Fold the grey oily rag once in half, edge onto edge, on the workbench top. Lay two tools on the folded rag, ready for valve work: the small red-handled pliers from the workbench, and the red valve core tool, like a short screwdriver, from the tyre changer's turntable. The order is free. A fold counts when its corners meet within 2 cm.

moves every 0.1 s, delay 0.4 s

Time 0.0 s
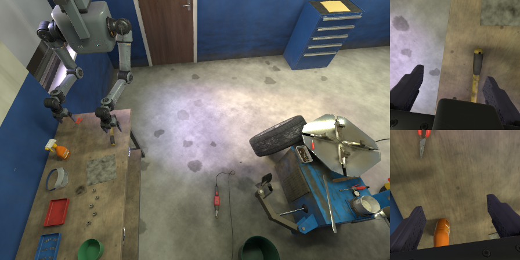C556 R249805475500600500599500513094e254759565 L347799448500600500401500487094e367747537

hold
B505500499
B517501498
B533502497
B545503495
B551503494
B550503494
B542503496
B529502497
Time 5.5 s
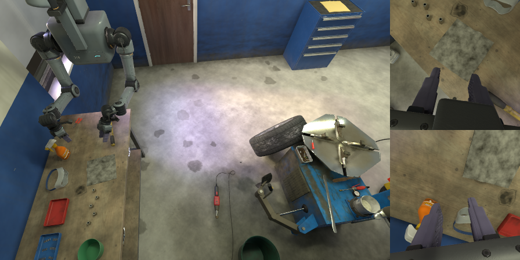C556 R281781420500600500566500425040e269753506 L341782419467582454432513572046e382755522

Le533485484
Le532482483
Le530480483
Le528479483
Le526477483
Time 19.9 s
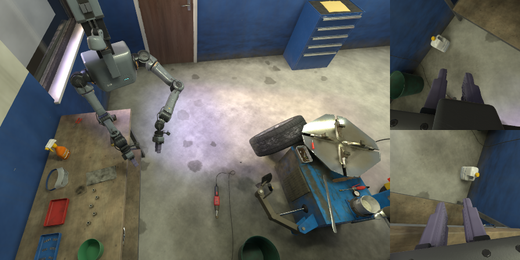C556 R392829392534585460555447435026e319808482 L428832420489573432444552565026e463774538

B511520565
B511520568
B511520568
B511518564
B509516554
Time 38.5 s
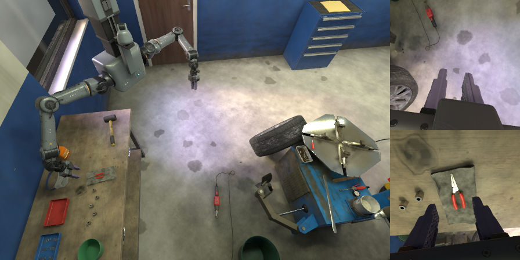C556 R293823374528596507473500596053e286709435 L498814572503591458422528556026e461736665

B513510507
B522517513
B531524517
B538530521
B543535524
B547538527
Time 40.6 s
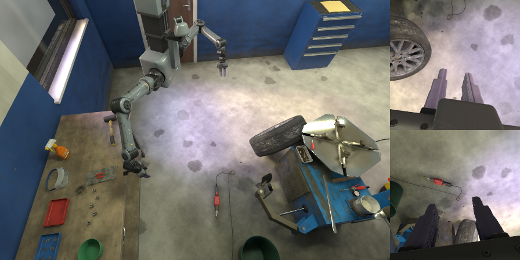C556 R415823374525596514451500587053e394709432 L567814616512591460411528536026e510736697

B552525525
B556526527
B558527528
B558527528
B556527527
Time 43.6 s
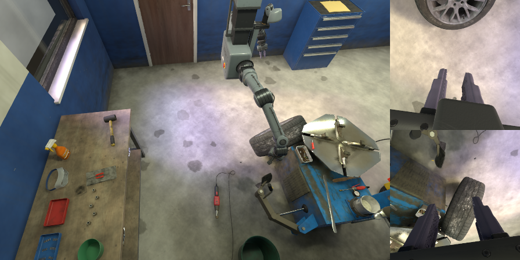C556 R650823406517596524418500557053e605709448 L681814689529591469404528494026e593736737

B528499511
R505499501 B539499516
B548499519
B555499522
B560500524
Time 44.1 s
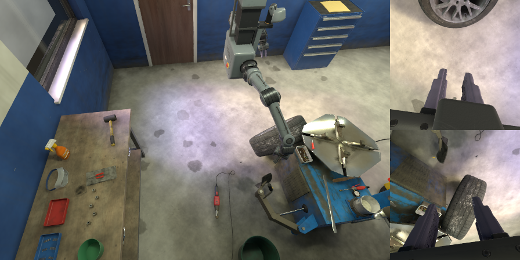C556 R658823408516596524417500556053e611709449 L684814691529591470404528492026e596736738

B564500525
B565499526
B564499526
B560499525
B555499522
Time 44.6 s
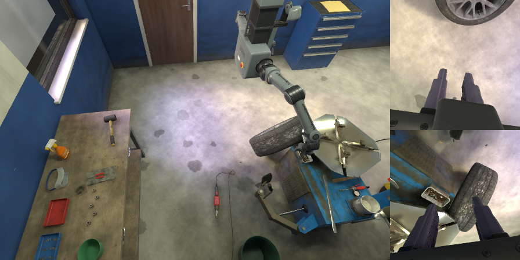C556 R702823416514596525413500549053e649709453 L705814701532591472405528484026e612736740

B548500519
B540500516
B530499513
B519499508
B508500503
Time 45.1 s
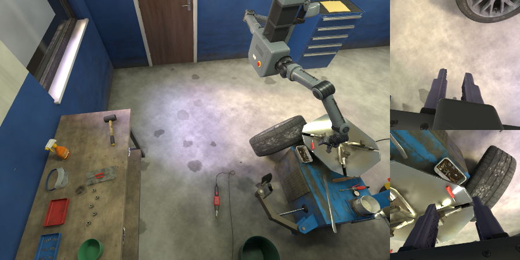C556 R752823431512596526408500540053e696709463 L728814715534591475407528476026e631736744

hold
hold
hold
hold
hold
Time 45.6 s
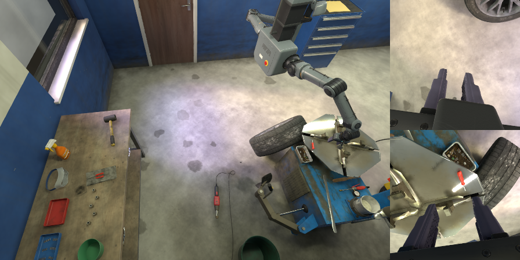C556 R769823437511596527407500537053e716709468 L736814720535591477408528473026e640736747

hold
R501513506498499501500
R503526514496498502500
R504537521494498502500
R506543522492497503497
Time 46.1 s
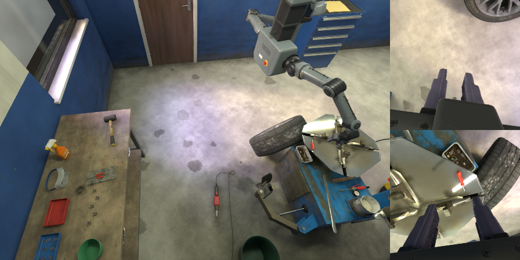C556 R768823437511596527407500537053e715709468 L735814720535591477408528473026e639736747

R506546523492497503500
R505545524492497503500
R505545524492497503492
R506545523492497502500
R506545522492497502500
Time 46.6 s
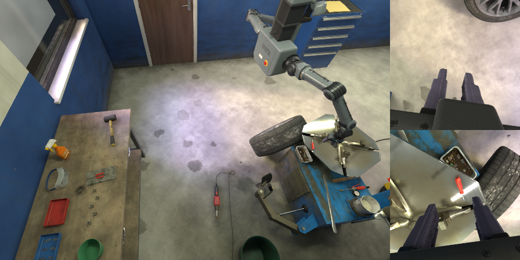C556 R771843447506599516406500533050e720719467 L735814720535591477408528473026e639736747

R505544520492497502500
R504542516495498501500
R504539512
R502533508499500500500
R501526506
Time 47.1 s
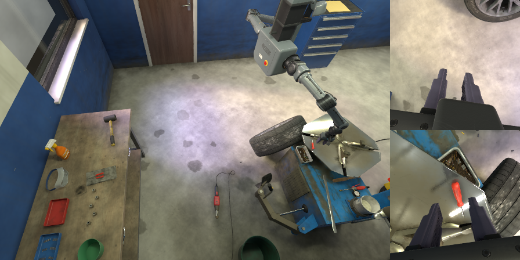C556 R773868460500600502404500527042e719748466 L735814720535591477408528473026e640736747

R501514503
R501505500
hold
hold
R500507501500499500500
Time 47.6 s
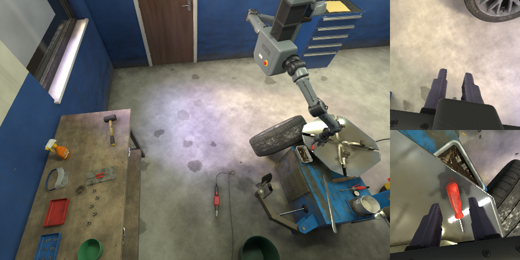C556 R774884464500600500404500527042e719764471 L735814720535591477408528473026e639736747

R500514502
R500517503500499500500
R500515503500498500500
R500508501500499500500
R500502500
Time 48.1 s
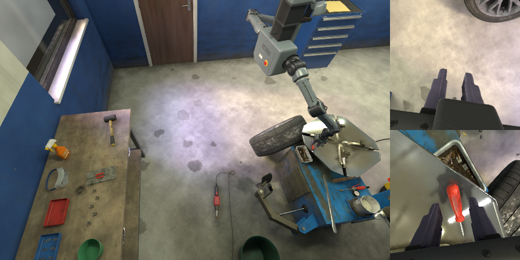C556 R775887464500600500403500526042e720768473 L735814720535591477408528473026e639736747

hold
R500500500500500500460
R500500500500500500460
R500500500500500500460
hold
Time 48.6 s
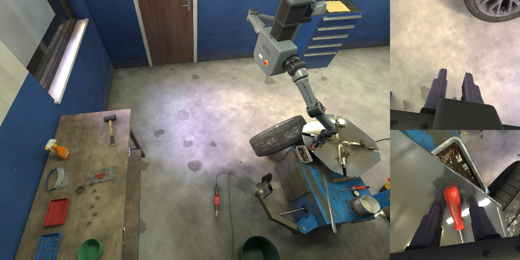C556 R775891465500600500403500524042e721772475 L735814720535591477408528473026e639736747

hold
R500500500500500500471
hold
hold
hold
hold
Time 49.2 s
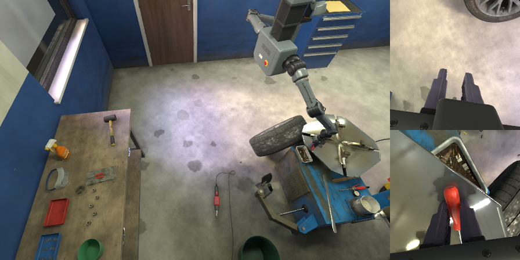C556 R775891465500600500403500524018e721772475 L735814720535591477408528473026e639736747

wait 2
R500486500
R500471500
R500462498
R498460498
R494459497
R489459494
R481460490
R473461486501499500500e515423505
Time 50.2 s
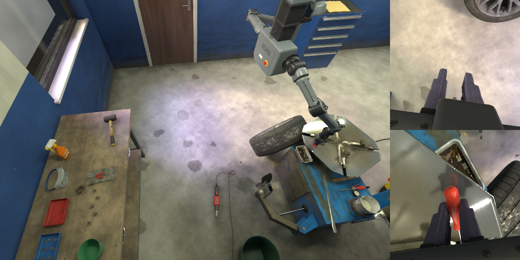C556 R775878465500600500403500524018e719757469 L735814720535591477408528473026e639736747

R466463484501498500500e510430510
R463465481
R461467480500499500500
R461469479
R460471479500499500500
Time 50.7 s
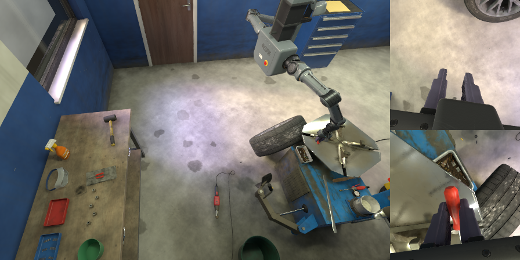C556 R765856460500600500403500523018e723720468 L735814720535591476408528473026e639736747

R459473479501498500500
R459474478
R458476477500499501500
R457478478500498501500
R456480478500498500500
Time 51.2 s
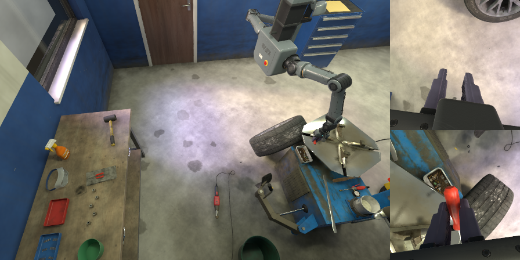C556 R745841450500600499402500521018e721702473 L735814720535591477408528473026e639736747

R456482477500498500500
R455485476
R454488476500499500500
R456490477500498500500
R463493481
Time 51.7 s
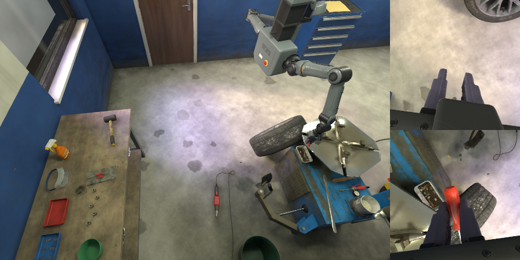C556 R719827436500600500402500518018e713690476 L735814720535591477408528473026e639736747

R474496487
R487498493e499504498
R496499497
hold
hold
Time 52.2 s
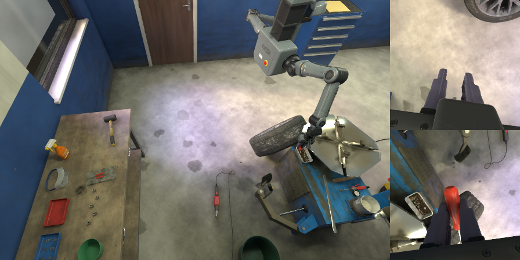C556 R698821425500600500401500515018e708691474 L735814720535591477408528473026e639736747

B499500500
B496500500
B491501499
R499500500 B484502498
B476503498
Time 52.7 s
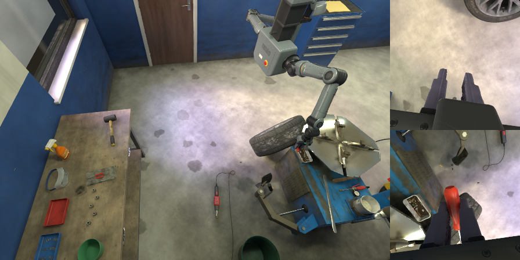C556 R694821423500600500401500515018e708692474 L735814720535591477408528473026e639736747

B470503498
B464503498
B459504497
B453505496
B449505496
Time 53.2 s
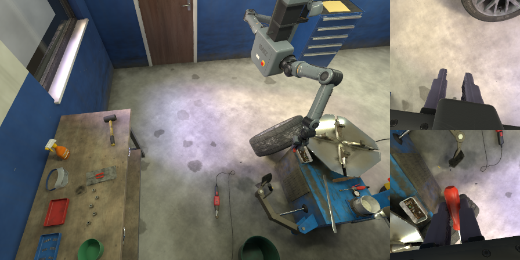C556 R683821421500600500401500516018e697692472 L726814718535591476408528473026e630736745

B444506496
B440506495
B437507495
B434507495
B432507495
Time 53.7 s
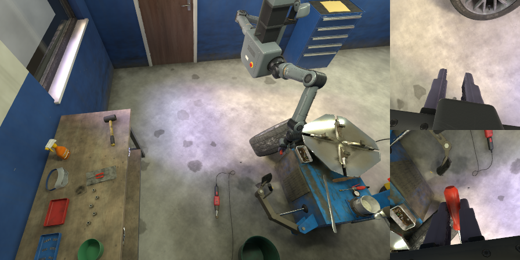C556 R658821417500600500402500517018e675692467 L704814713534591476408528474026e612736742

B430507494
B429508494
B429508495
B429507495
B430507495
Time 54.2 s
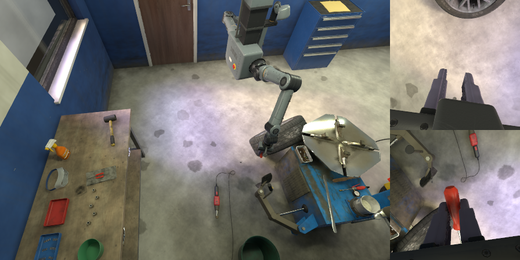C556 R614821410500600500402500519018e629692459 L667814704534591475407528476026e572736735

B432507494
B434507495
B437507495
B441506495
B445505496
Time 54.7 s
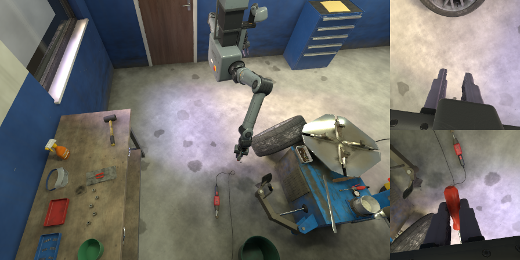C556 R576820404500600500402500521018e596692454 L634814698533591475407528478026e543736731

B450505496
B454505496
B460504497
B466504498
B472503498
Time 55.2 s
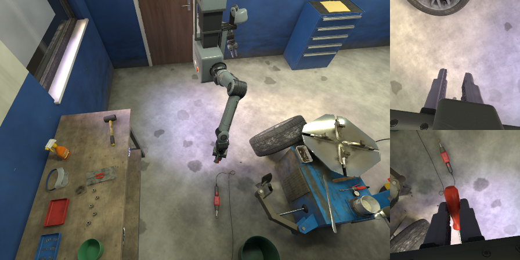C556 R539821400500600500403500523018e559692449 L603814693533591474406528480026e512736727

B478502498
B484501499
B491501499
B496501500
B495500500
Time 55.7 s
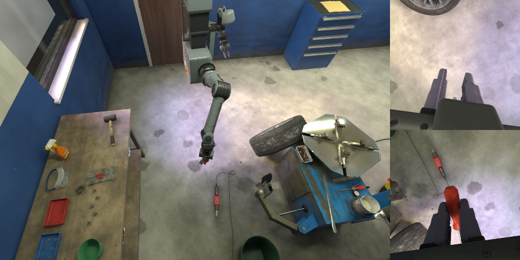C556 R517821398500600500403500524018e534692446 L583814690532591474406528481026e491736725

B489500499
B482500498
B475500498
B469500498
B463500498
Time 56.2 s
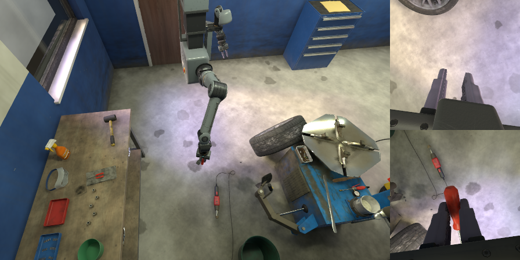C556 R513821397500600500403500524018e530692446 L580814689533591474406528481026e486736724

B458500497
B453500497
B448500496
B443500496
B439500496
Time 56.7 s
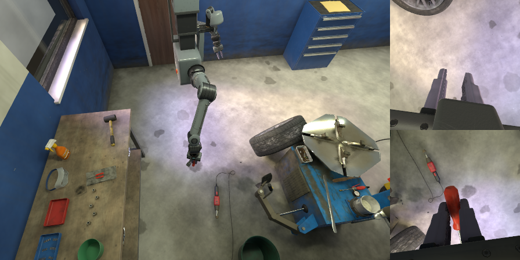C556 R493821393500600500403500525018e511692442 L563814685532591473406528482026e470736721

B437501496
B434501495
B432500495
B430500495
B429502495
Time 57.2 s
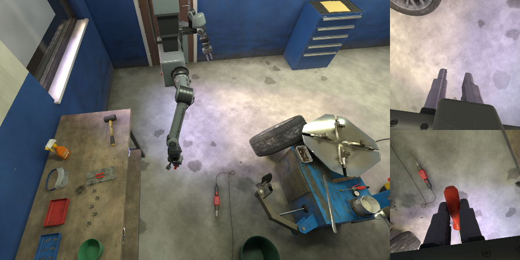C556 R463821388500600500404500526018e485692437 L537814678532591473406528483026e448736716

B428503495
B429502495
B430502495
B431501495
B433501495
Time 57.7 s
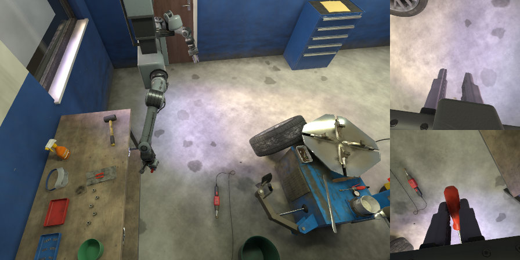C556 R421820382500600500404500528018e445692430 L501814670531591472405528485026e413736710

B436501495
B439501496
B443501496
B447500496
B451500496
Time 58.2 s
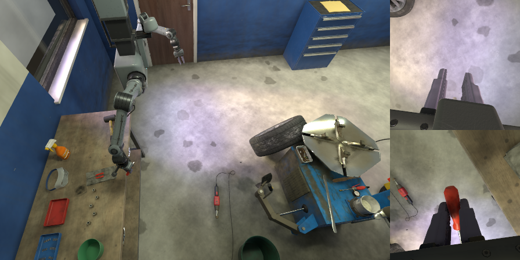C556 R376821376500600500405500530018e397692424 L461814663531591472405528487026e371736705

B456500497
B462500498
B469500498
B475500498
B480500498
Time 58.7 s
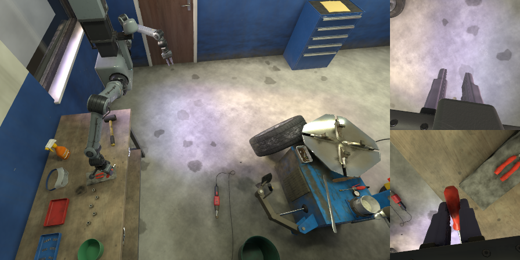C556 R347821373500600500405500532018e371692421 L437814659530591471405528488026e349736701

B486500499
B493500500
hold
hold
hold
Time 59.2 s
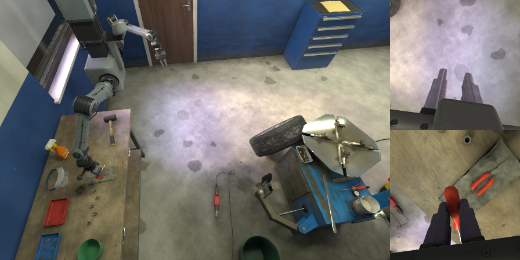C556 R330821371500600500405500532018e352692418 L422814656530591471405528489026e332736699

hold
R501511505
R503523511
R505533516500501500500
R505537517
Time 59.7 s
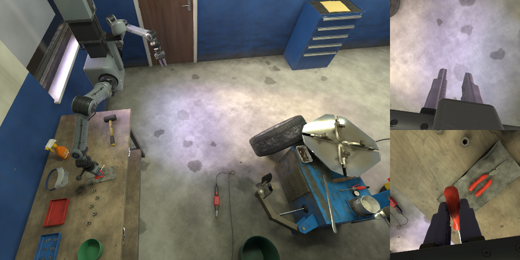C556 R330821371500600500405500532018e352692418 L422814656530591471405528489026e332736699

R505536517500501500500
R504532515500501500500
R503525509
R502519505
R501516502
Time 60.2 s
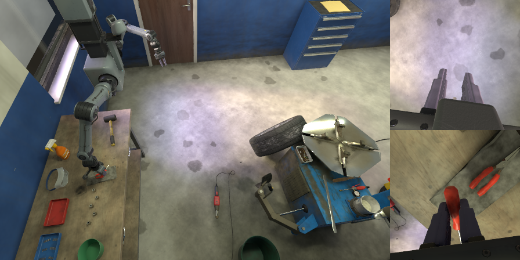C556 R333838379500600500406500534018e352702413 L422814656530591471405528489026e332736699

R501517501
R500516501
R500514500
R500508500
hold
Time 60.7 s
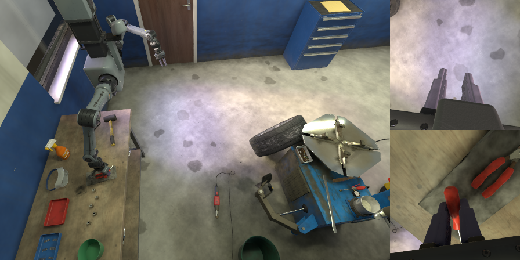C556 R334849382500600500406500534018e352711410 L422814656530591471405528489026e332736699

hold
R500500500500500500517
hold
hold
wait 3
R500499500
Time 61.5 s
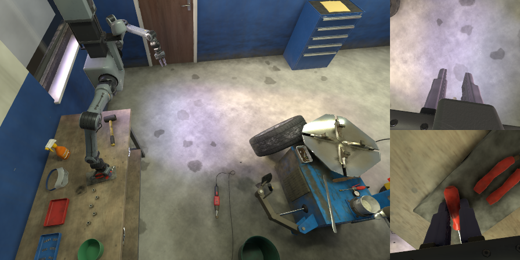C556 R334853382500600500406500534018e353715409 L422814656530591471405528489026e332736699

R500491500
R500481499
R499474497
R498470496
R496464490
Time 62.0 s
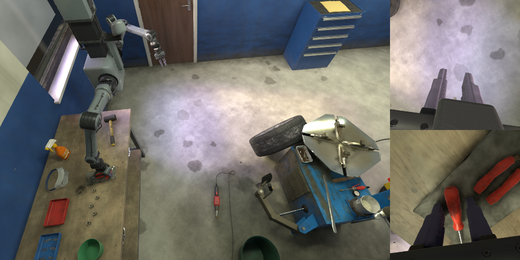C556 R334853382500600500406500534035e353713410 L422814656530591471405528489026e332736699

R494460482
R492458478
R492460478
R493468482
R495477488
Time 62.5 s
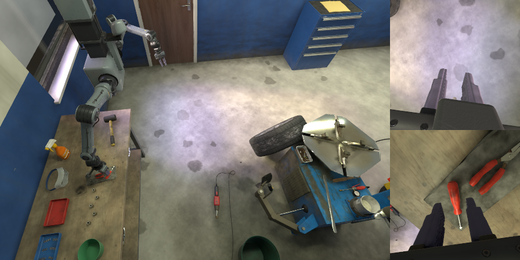C556 R332836379500600500406500534035e352699415 L422814656530591471405528489026e332736699

R498488494
hold
R500500500
hold
hold
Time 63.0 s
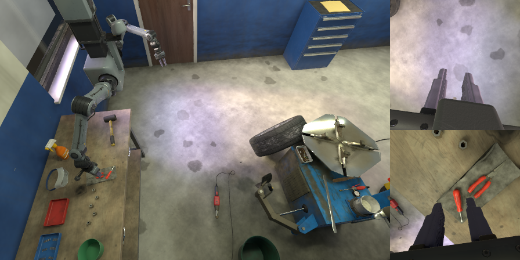C556 R329818369500600500406500534035e351692419 L422814656530591471405528489026e332736699

hold
hold
hold
hold
hold
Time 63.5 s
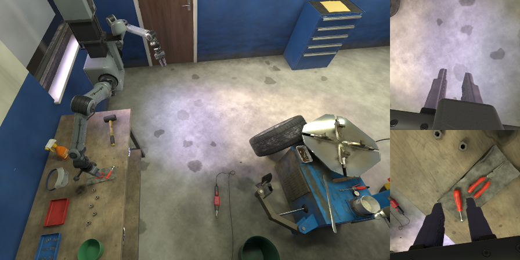C556 R329818369500600500406500534035e351692419 L422814656530591471405528489026e332736699

hold
hold
hold
hold
hold
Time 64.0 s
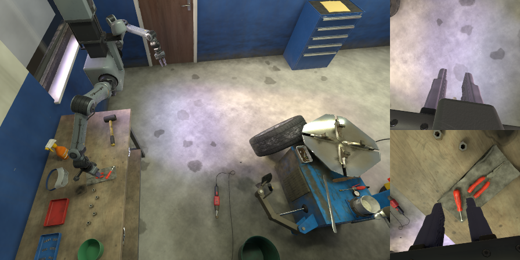C556 R329818369500600500406500534035e351692419 L422814656530591471405528489026e332736699

done
